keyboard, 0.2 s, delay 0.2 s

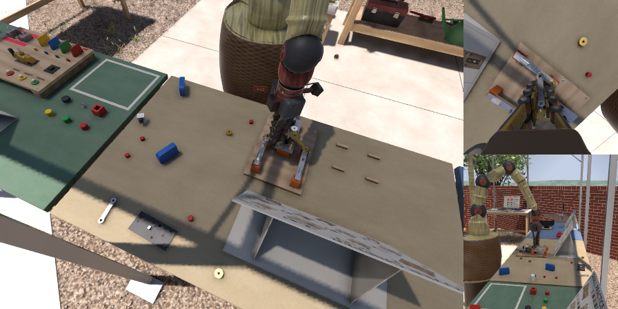R 154 554 441, -1 100 0, -31 0 95, 11. Base. Camera 1501, 3 83 55, 100 -4 0

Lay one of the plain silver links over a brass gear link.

> a1 f1 s1 x11
